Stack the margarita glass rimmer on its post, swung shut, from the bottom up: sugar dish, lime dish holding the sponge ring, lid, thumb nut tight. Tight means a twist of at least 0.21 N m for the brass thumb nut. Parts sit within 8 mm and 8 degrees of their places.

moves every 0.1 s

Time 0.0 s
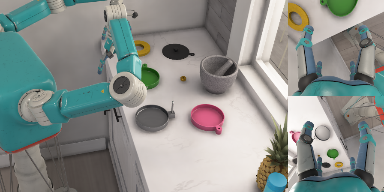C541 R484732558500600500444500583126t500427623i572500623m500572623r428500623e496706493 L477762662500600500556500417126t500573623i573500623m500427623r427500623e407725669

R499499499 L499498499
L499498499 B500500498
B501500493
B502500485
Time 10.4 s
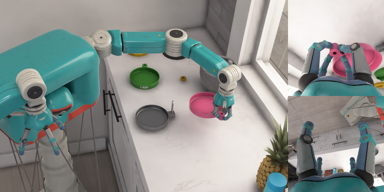C541 R432732463500600501569500572126t500427623i572500623m500572623r428500623e370706437 L590793561499600501421500439017t500515620i520500622m500484621r481500622e542741614

R498498501 L468456517501466501500
L454471525501463501500
L444488530501463502500
L440498532501463502500
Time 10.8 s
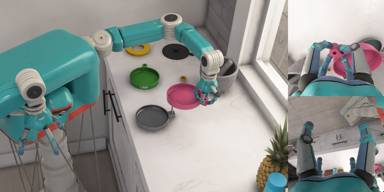C541 R432732463500600501569500572126t500427623i572500623m500572623r428500623e370706437 L570784571498600501463500407017t500514620i520500622m500484621r481500622e538733632

L440499532501463502500
L442499530501465503500
L447499527500468503500
L460502521500475502500
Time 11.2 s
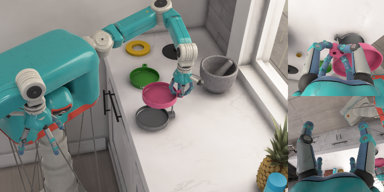C541 R432732463500600501569500572126t500427623i572500623m500572623r428500623e370706437 L546784583495600499512500401017t500514620i520500622m500484621r481500622e528725651

L474504514500483502500t500483490i466500476m501528481
L487503506500491502500m501528481
L495501502500497501500m501528481
Lm502528481
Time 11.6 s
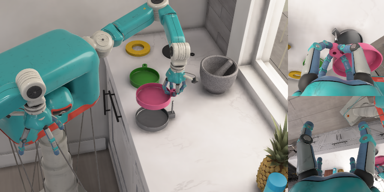C541 R432732463500600501569500572126t500427623i572500623m500572623r428500623e370706437 L541786585494600499523500403017t500514620i520500622m500484621r481500622e524722655

Lm502528481
Lm502528481
Lm502528481
Lm502528481
Lt500484490m502528481
L499503499500501500500m502528481
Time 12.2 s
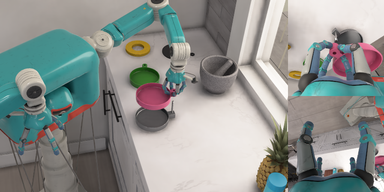C541 R432732463500600501569500572126t500427623i572500623m500572623r428500623e370706437 L541786585494600499523500403017t500514620i520500622m500484621r481500622e524722655

L498512496500503500500m502528481
L498516495500503500500m502528481
L499515497m502528481
L499512500m502528481
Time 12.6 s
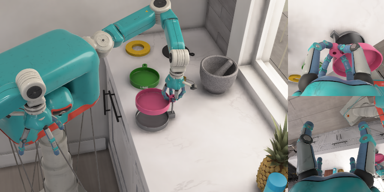C541 R432732463500600501569500572126t500427623i572500623m500572623r428500623e370706437 L541793583494600500520501402017t500514620i520500622m500484621r481500622e527725653

L499510501m503528481
L499506500i466499475m503528481
L500502500m503528481r533499476
Lt501484490m503528481r533499476
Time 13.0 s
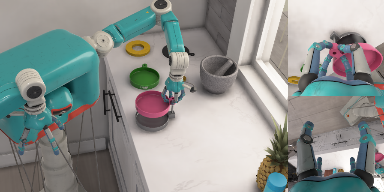C541 R432732463500600501569500572126t500427623i572500623m500572623r428500623e370706437 L541796583494600499520501402017t500514620i520500622m500484621r481500622e527727653

Lt501484490m503528481r533499476
Lt501484490i465499475m503528481r533499476
L499503501t501484490i465499475m503528481r533499476
L500513500t501484490i465499475m503528481r533499476
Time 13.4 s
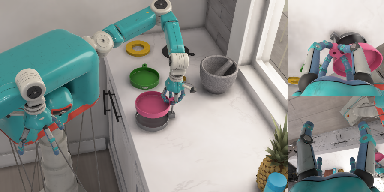C541 R432732463500600501569500572126t500427623i572500623m500572623r428500623e370706437 L541798583494600499520501402017t500514620i520500622m500484621r481500622e527727653

L500522500t501484490i465499475m503528481r533499476
L500527500t501484490i465499475m503528481r533499476e505509495
L500525500t501484490i465499475m503528481r533499476
L500518500t501484490i465499475m503528481r533499476
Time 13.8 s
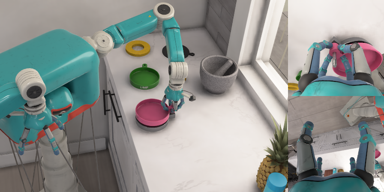C541 R432732463500600501569500572126t500427623i572500623m500572623r428500623e370706437 L541809583494600499520501402017t500514620i520500622m500484621r481500622e529731651

L500511501t501484490i465499475m503528481r533499476
L500504501i465499475m503528481r533499476
Lt501485491i465499475m503528481r533499476
Lm503528481r532499476
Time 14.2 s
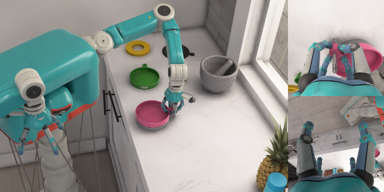C541 R431732463500600501569500572126t500427623i572500623m500572623r428500623e370706437 L541811583495600499520500402017t500514620i520500622m500484621r481500622e530732650

Li465499474m503528481r532499476
Lt500492496i480499490m502515492r518499490
Lt500499500i499500500m500501500r500500501
L500500501t500501500i501500500m500499500r499500500
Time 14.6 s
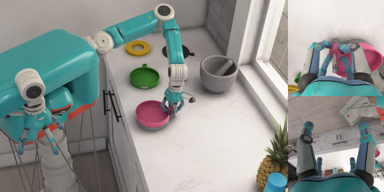C541 R431732463500600501569500572126t500427623i572500623m500572623r428500623e370706437 L541811583495600499520500402020t500515621i522500623m500482621r480500622e530732650

L499498501t500503500i502500500m500498500r498500500
L499490501t500504500i503500500m500497500r497500500
L500475501t500510501i507500500m500491501r492500500
L500459500500500499500t500513501i510500500m500487501r490500500
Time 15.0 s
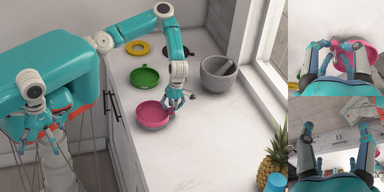C541 R432732463500600501569500572126t500427623i572500623m500572623r428500623e370706437 L541804583494600499520500402033t500523622i527500623m500477622r475500622e529730651

L499449500500500498500t500511501i507500500m500489501
L498450500500500497500t500507501
L499460501500500496500r497500500
L499474501500500497500t500502501r498500501
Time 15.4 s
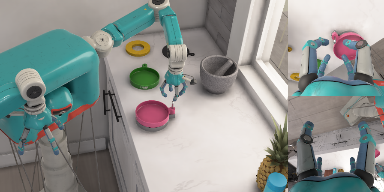C541 R432732463500600501569500572126t500427623i572500623m500572623r428500623e370706437 L541786583499600499520499402050t500532623i532500623m500468623r468500622e525723654

L500488500
L500496500
hold
hold
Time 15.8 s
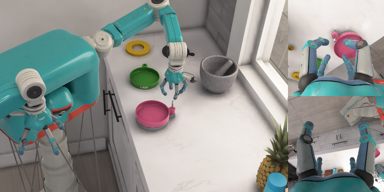C541 R432732463500600501569500572126t500427623i572500623m500572623r428500623e370706437 L541784583500600499520499402051t500533623i532500623m500468623r467500623e525722654

hold
hold
L500500501
hold
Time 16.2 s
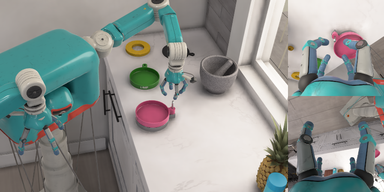C541 R432732463500600501569500572126t500427623i572500623m500572623r428500623e370706437 L541785583500600499520499402051t500533623i532500623m500468623r467500623e525722654

hold
L499498500
hold
B500500501
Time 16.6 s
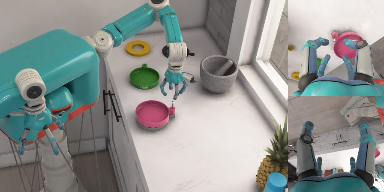C541 R432732463500600501569500572126t500427623i572500623m500572623r428500623e370706437 L541785583500600499520499402051t500533623i532500623m500468623r467500623e525722654

B499500509
B497500523
L499498502 B494500540
R499498503 L499498503 B492501552
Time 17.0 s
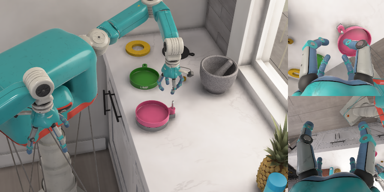C541 R438732466500600501563500578126t500427623i572500623m500572623r428500623e377706435 L537785595500600499528500404051t500533623i532500623m500468623r467500623e518722661

B491503560
L500499501 B491504568
R501499500 B491505572
B491507571
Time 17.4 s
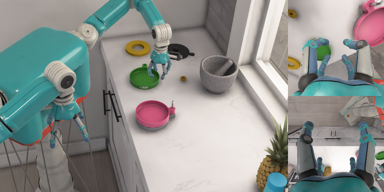C541 R451732474500600501548500588126t500427623i572500623m500572623r428500623e397706433 L525785619500600499545499411051t500533623i532500623m500468623r467500623e494722681

R500498500 B492510564
B493511557
B495512545
R499499500 B497514528
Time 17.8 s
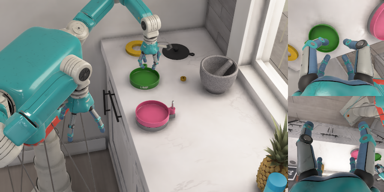C541 R461732481500600500536500593126t500427623i572500623m500572623r428500623e413706434 L515785634500600499556499417051t500533623i532500623m500468623r467500623e474722692

R499499499 L501499499
R499499498 L501499498
L499498499
hold
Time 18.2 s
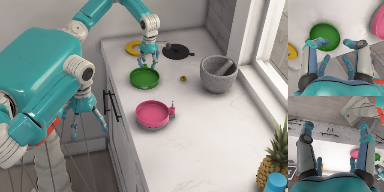C541 R462732481499600500535500594126t500427623i572500623m500572623r428500623e416706433 L515785635500600499557499418051t500533623i532500623m500468623r467500623e472722694

R498498501
hold
hold
hold
